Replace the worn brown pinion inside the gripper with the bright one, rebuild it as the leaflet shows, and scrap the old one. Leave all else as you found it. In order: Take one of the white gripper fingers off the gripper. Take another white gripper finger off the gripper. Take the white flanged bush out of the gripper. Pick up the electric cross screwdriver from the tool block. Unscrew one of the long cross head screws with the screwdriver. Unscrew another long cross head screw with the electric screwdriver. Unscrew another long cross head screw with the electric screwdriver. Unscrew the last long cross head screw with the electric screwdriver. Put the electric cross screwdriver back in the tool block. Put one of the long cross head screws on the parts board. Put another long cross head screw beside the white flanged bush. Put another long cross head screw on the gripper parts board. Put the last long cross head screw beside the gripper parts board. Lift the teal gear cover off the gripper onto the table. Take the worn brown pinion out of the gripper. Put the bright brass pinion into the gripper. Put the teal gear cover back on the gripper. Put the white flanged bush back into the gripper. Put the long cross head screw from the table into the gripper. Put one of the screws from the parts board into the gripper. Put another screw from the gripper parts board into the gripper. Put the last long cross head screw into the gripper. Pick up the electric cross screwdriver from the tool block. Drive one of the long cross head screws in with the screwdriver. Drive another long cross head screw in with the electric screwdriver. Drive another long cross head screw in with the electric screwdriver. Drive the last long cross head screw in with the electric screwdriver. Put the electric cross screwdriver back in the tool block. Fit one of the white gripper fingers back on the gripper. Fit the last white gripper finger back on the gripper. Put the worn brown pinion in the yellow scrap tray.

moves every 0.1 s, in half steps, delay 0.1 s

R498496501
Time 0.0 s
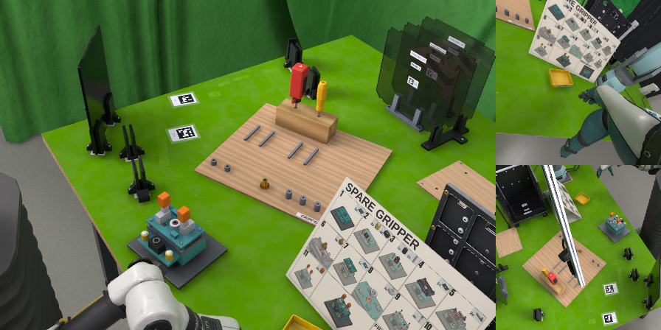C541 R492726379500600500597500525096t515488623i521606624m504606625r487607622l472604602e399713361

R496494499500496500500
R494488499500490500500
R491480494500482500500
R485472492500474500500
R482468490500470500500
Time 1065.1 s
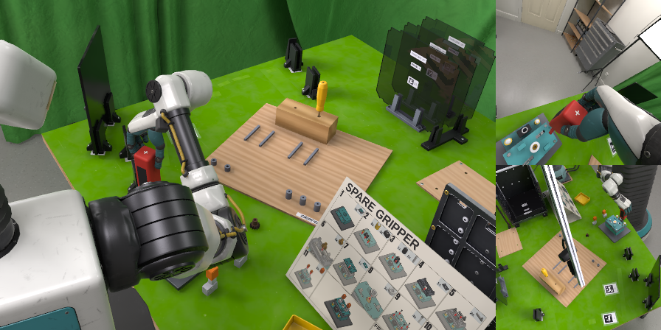C541 R448699486499600498405500530035t528517627i521568627m504565625r488569622l472571609e490686414

hold
hold
hold
hold
hold
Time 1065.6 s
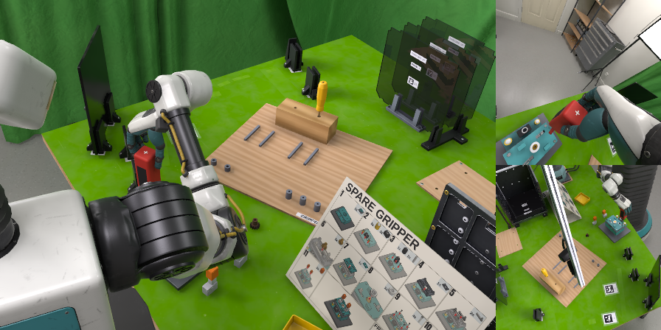C541 R448699486499600498405500530035t528517627i521568627m504565625r488569622l472571609e490686414

hold
hold
hold
Rt489525495i500488497m500498500r500490500l501489500
Rt491538489i499482494m500494498
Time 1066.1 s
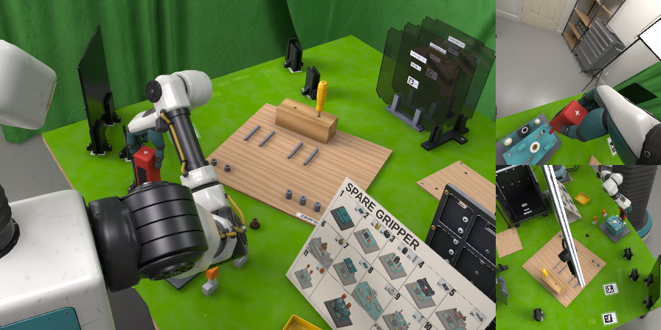C541 R448699486499600498405500530035t528517627i521568627m504565625r488569622l472571609e490686414

Rt495550480i499474491m500489496
Rt502552478i498471489m501483493l500498500
Rt504550479m501481492
Rt505549479i499469489
hold
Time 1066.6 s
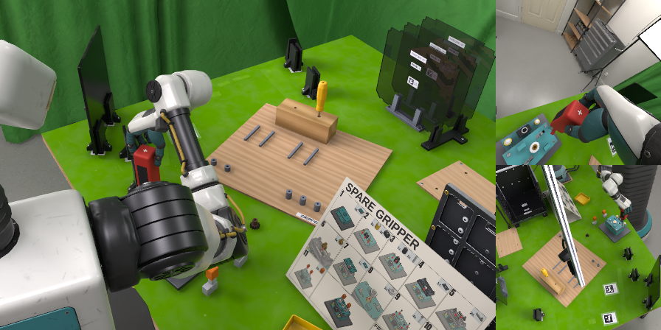C541 R448699486499600498405499530034t522521626i517571627m503570626r488559622l473560609e490686414

hold
Rt496547480i502468488
hold
R499496496
R499492496
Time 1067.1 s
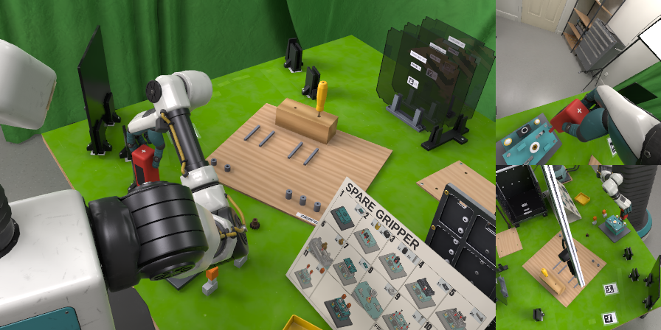C541 R448699486499600498405499530032t528522626i515571626m502567626r488559622l473561609e490686414

R497488497t493543483i505469490m502486494
R498482499t491536488i506473492m502488495
R498480499t492539486i505472491m502487495
R499480498t493543483i503469489m502485494
R499482498t497548480m502483493
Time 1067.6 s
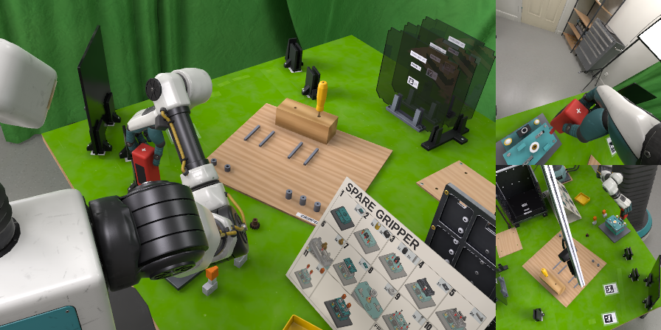C541 R448698486499600498405500531034t525521626i520571627m503568626r488559622l473561609e490685414

hold
hold
hold
R497494497
R496496495498500501500
R494496495496500501500
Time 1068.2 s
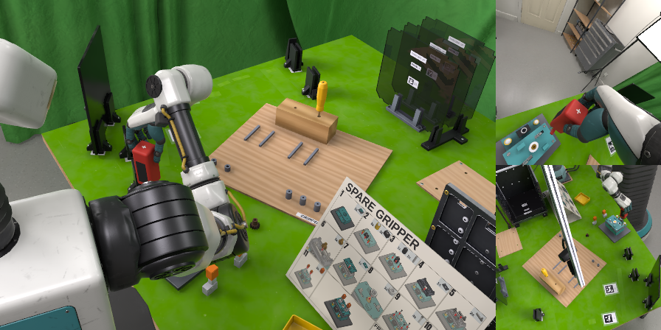C541 R448696487499600498405499531034t524521626i521571627m503569626r488559622l473561609e490685415

R494494495494500502500t499548480i499468488m501482492
R494494494494500502500
R496494493494500500500
hold
R497494497498500501500
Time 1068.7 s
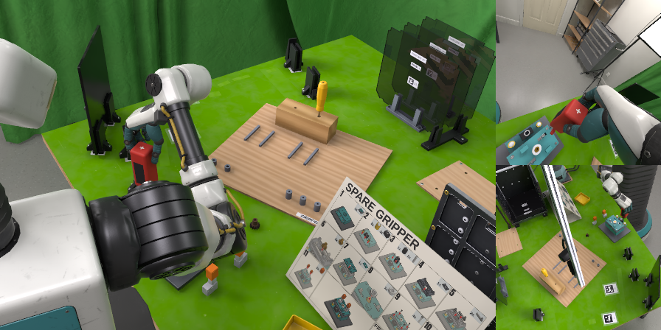C541 R447696486498600494405500530034t525521626i521571627m503568626r488559622l473561609e489684416

R499496496
R499496496t500548479
hold
hold
hold
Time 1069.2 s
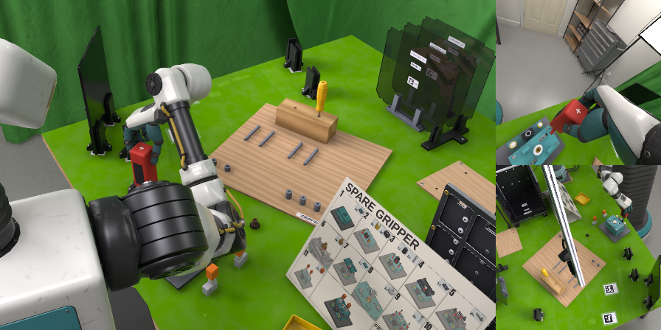C541 R447696485498600493405500531034t526521626i521571627m503568626r488559622l473561609e489684416

R498500494
R498506494
R498510494
R497508497
R499510496
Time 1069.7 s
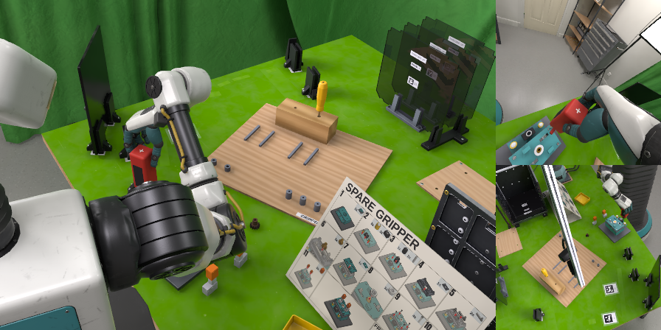C541 R447698485498600493405500530034t526521626i521571627m503568626r488559622l473561609e489685415

R499512498
R499510498t498547480
hold
hold
hold
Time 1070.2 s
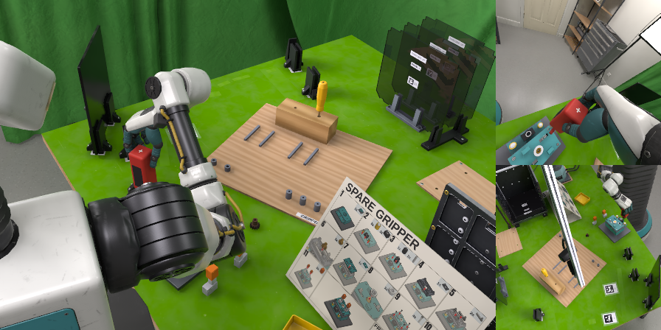C541 R447698485498600493405500530033t528521626i521571627m503567625r488559622l473561609e489685415

R499510496
hold
hold
hold
R501510498
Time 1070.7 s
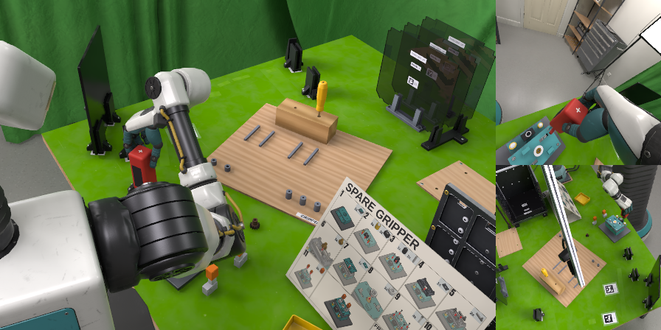C541 R447698485498600493405500530033t528521626i521571627m503567625r488559622l473561609e489685415

hold
R499510496
R499510496
hold
hold
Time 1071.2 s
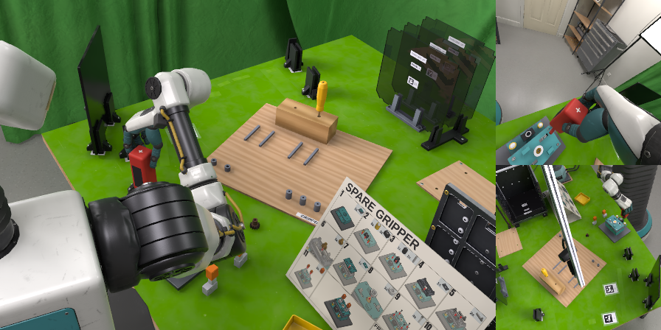C541 R447698485497600493405500530033t528521626i521571627m503567625r488559622l473561609e489685415

R499512496
hold
hold
R501510498
Rt496547481m502482492
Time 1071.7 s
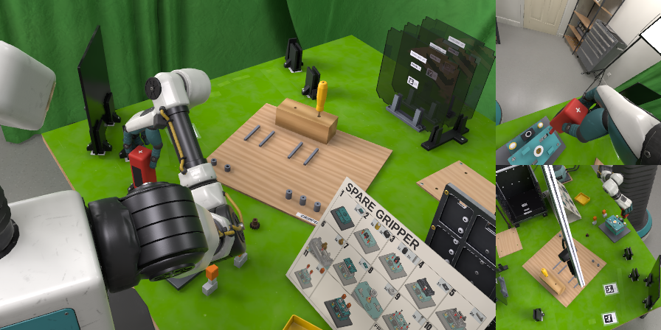C541 R447699485498600493405500530033t528521626i521571627m503567625r488559622l473561609e489685415

hold
R499510496
hold
R499510496
hold
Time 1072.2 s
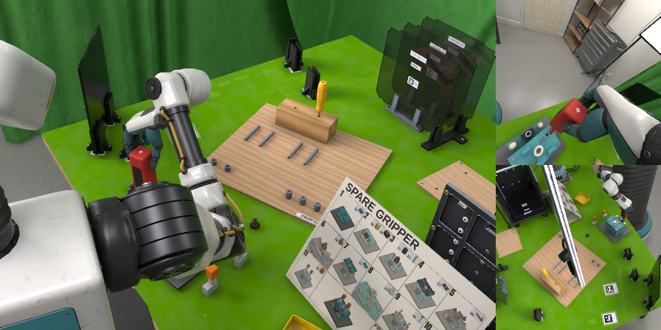C541 R447699485498600493405500530033t528521626i521571627m504568625r488559622l473561609e489685415

hold
hold
hold
R499510496
hold
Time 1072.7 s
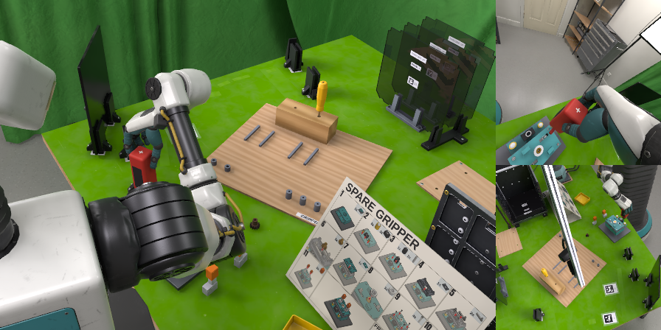C541 R447699485498600493405500530033t528521626i521571627m504568625r488559622l473561609e489685415

hold
R499512496
hold
hold
R501510498
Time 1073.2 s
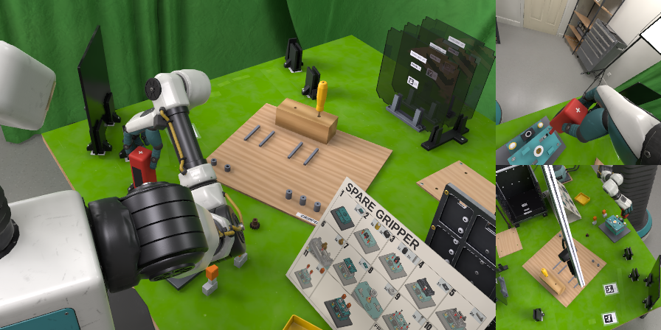C541 R447699485498600493405500531033t528521626i521571627m504568625r488559622l473561609e489685415

hold
hold
hold
hold
Rt506548480m500479491
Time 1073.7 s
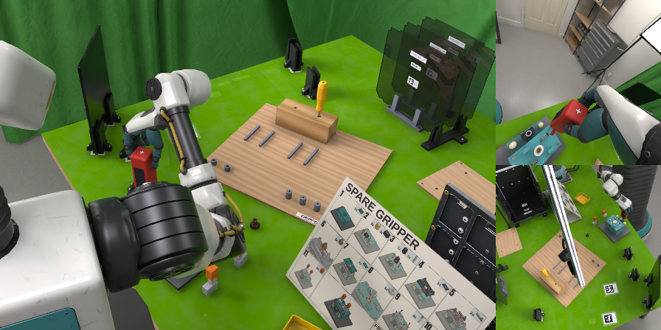C541 R447699485498600493405500530035t521520626i523570627m504569626r488559622l473561609e489685415

Rt513549479m500477490
hold
R497510497m501482492
hold
hold
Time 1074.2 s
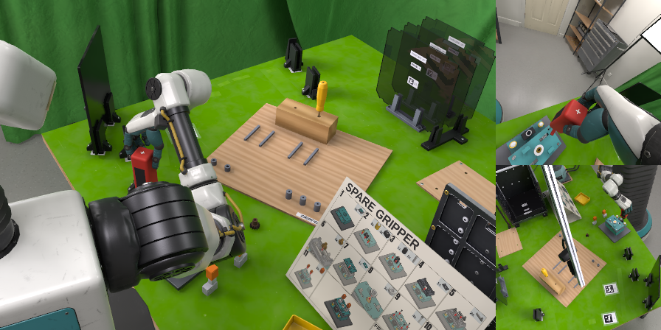C541 R447699485498600493404500530034t523519626i523570627m504567625r488559622l473561609e489685415

Rt499551478i497471490m502487496
Rt490550478i498470489m502491497
hold
Rt497549479m502485495
R501510498t509547480m501479493
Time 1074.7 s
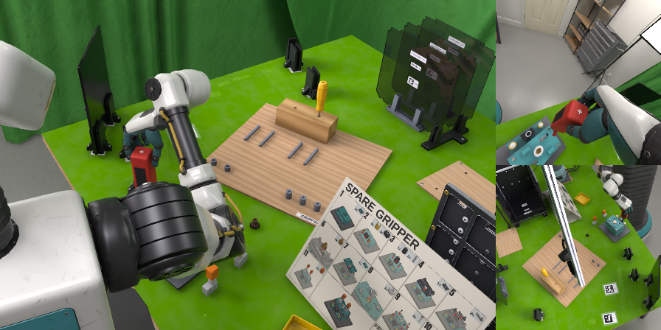C541 R447699485498600494405500530034t513522625i523571627m503572627r488559622l473561609e489685415

Rt521544481m501480492
Rt524544481
Rt521545480i494467488m502483493
Rt522545479
R499502498t523546479i496468489m502484494
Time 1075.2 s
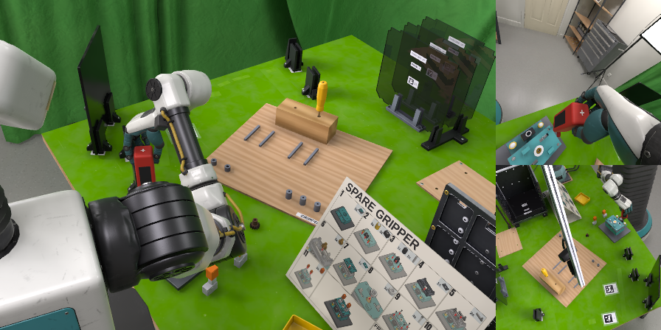C541 R447699485497600493405499530030t507525624i524572627m502568626r488559622l473561609e489685415

R499490496t497545480m504490496
R499474498t485544479i501462487m503495498
R498460499t488543479i496461487m501500500
R497460497t495541480i496464489m502496499
R499474496
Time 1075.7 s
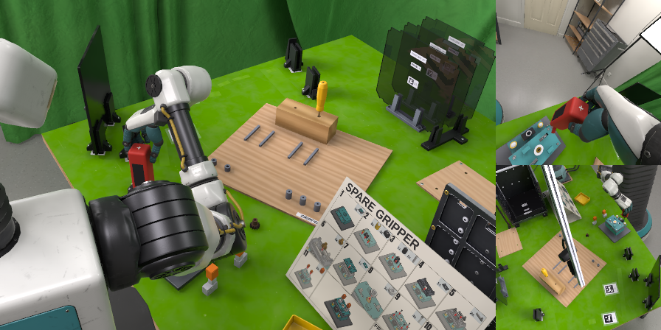C541 R447696485498600493405500530027t517529625i519579627m502562624r488559622l473561609e489684416

R499488496t495539481m503494498
Rt501537483i495460486m503490496
Rt507536484i493462487m503487495
R499496498t512535485i494466489m503485495
R507496496
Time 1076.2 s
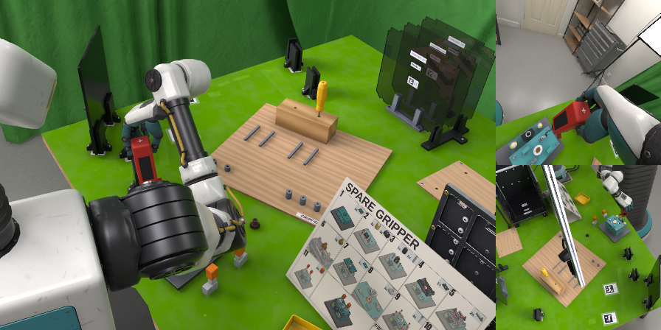C541 R447693485498600493405500530026t501531622i524575628m501568626r488559622l473561609e489683417

R517494495
R531494493499500502500t512537484i494464487m503487495
R539494492
R547494490499500502500t515537484i490467488
R545494490499500502500t521536485i484475490m500488496
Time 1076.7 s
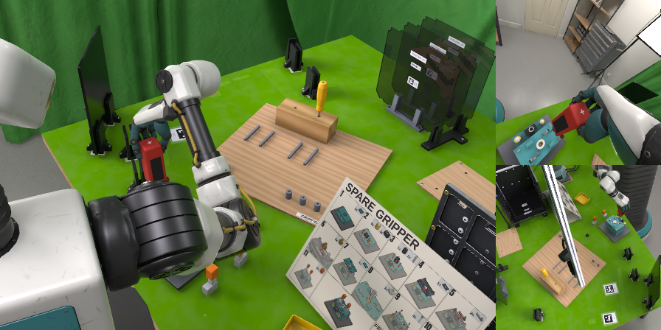C541 R453694484497600492405499530018t497532621i536565626m505566625r488559622l473561609e497682416

R545494488t523536485i484474490
R543492489499500502500t524537484i487471488
R543492489499500502500
R543494491499500502500t510539482i497462488m503491496
R545496490499500502500t500540481i501461488m502495497
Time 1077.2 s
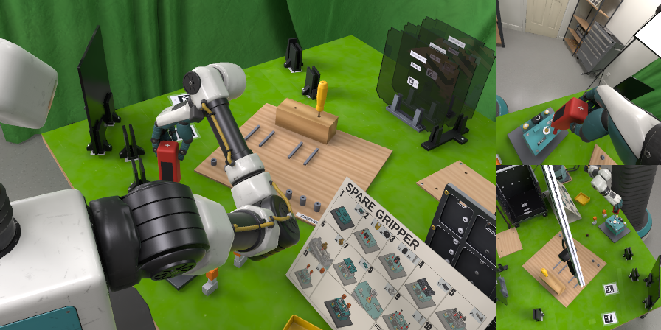C541 R464693482495599491405498530027t517529625i519579627m502562625r488559622l473561609e513676412

R546498492t496540481i501459487m502497498
R542498493499500502500
R534502496499500502500t506538482i491460485m501492497
R522506495t515536484i488464486m501489496
R510512497
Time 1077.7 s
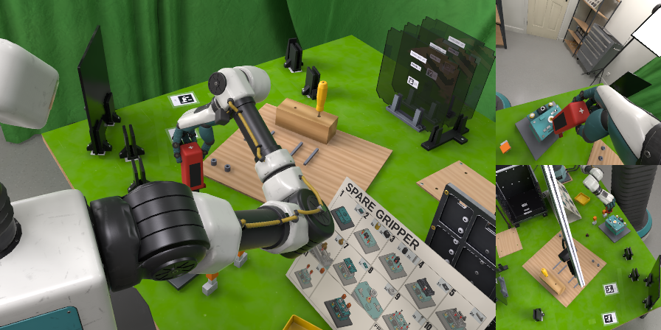C541 R475694481493599490405496531022t501532622i531572627m503566625r488559622l473561609e526669409

R501508498t518537484i493465488
hold
R497496497t507539482m502492497
hold
hold
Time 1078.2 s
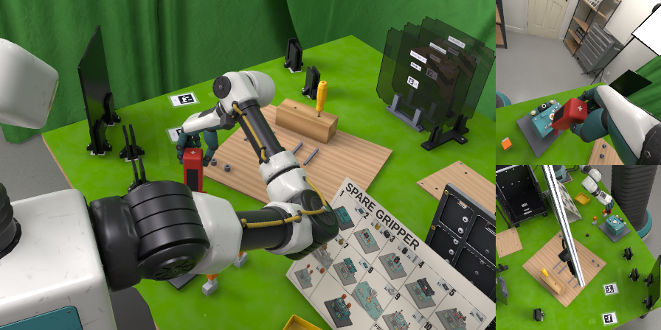C541 R477696481493599490405496530026t513529624i524578628m503563625r488559622l473561609e527669407

hold
hold
R499496498499500498500t505539482i496461487m502493497
R501496498
R501494498499500496500t507538483i491459485
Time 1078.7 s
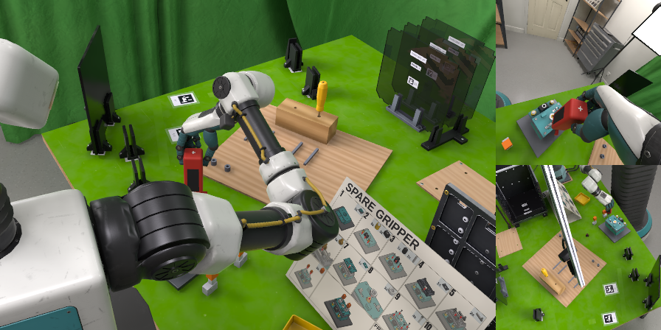C541 R477696481493599490405496530025t509530624i529576628m503563625r488559622l473561609e526669408

R503494497499500496500t517535484m501491496
R503494497499500496500t521534486i484466486
R503494497499500496500t522535485i489465487
hold
hold
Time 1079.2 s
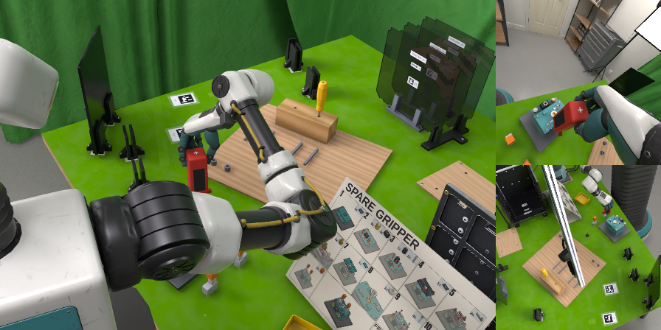C541 R478696481496599489405500530024t507531623i528576628m503564625r488559622l473561609e526669408

Rt507538482i495460487m502495497
Rt502539482m502498499
hold
Rt507537482i489456483m501496498
Rt512536483m501493497
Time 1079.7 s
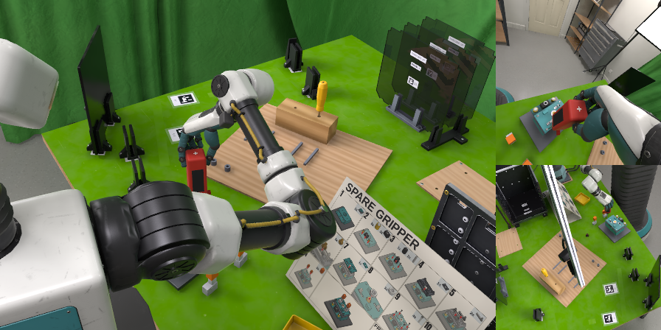C541 R478696481496599489405500530022t507532623i533575627m504563625r488559622l473561609e526669408

Rt514535484i488460485
R499496496i490460486
R497498497
R496498495i494459487m501495498
hold
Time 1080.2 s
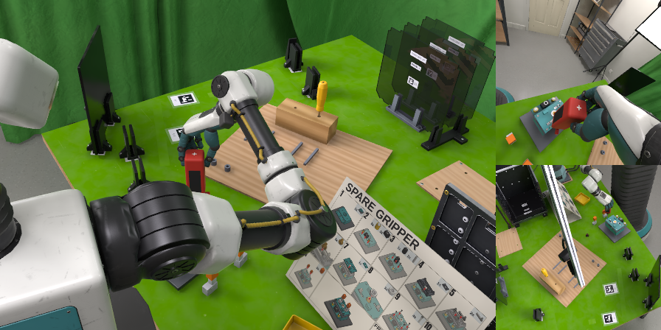C541 R478697481496599489405500530025t513531624i526579628m504562625r488559622l473561609e526669408

R497496497t504537482i496459487m501497498
Rt496537482i503460488m502501500
Rt493538482i503459488
R499496496
R499498496t498536483m501498499
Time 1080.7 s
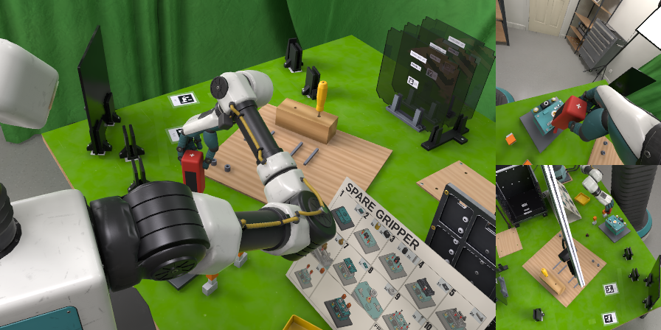C541 R478697481496599489405500530025t516531624i523580628m504561625r488559622l473561609e525670408

R499498496
R498498499t497536483i500459488m502498499
R498498499
R499498496t496536483
Rt500535484i495457486m502495498
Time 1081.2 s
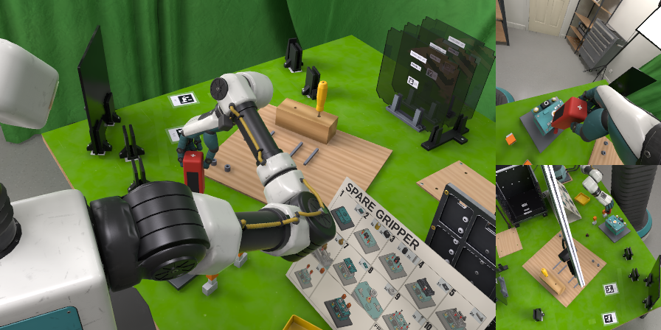C541 R478698481496599489405500530025t510532624i525580628m503562625r488559622l473561609e525670408

R501498498
Rt508534485m502492497
Rt513534485i491463486m502492497
R499494498500500500500
R499494498499500498500t515535485i492464487
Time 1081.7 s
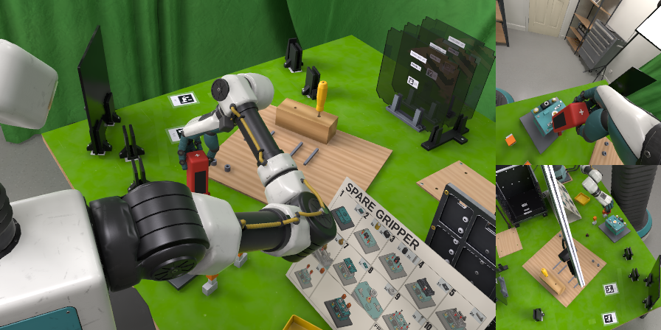C541 R478698480495599489405499531022t501532622i528574627m503564625r488559622l473561609e526670407

hold
Rt508537484i498462488m503494498
Rt499537483i502461489m503497499
Rt496538482i500459487m502499499
Rt511535485i495456485m500507500
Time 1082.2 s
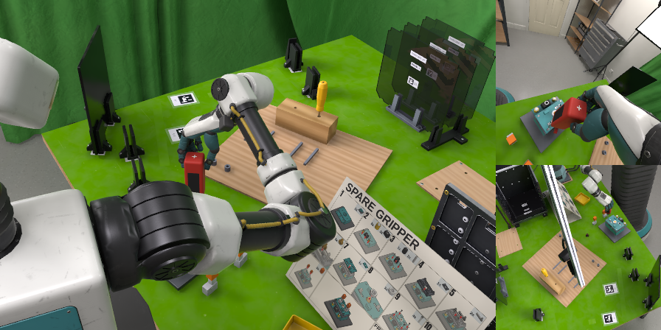C541 R478698480496599488405500531025t511531624i525579628m504562625r488559622l473561609e525670408

Rt516534485i499455484m501509499
Rt514534485m504508498
Rm504508498
Rm504510500
Rt503535485i499456485m502514503
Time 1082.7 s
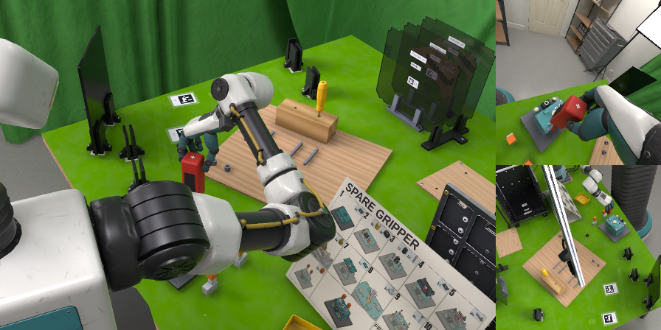C541 R478698480496599488405500531029t523529625i521579627m505567622r488559622l473561609e525670408

Rt501534485m499516504
hold
Rt503534485m496505501
Rt505534485m498499500
hold
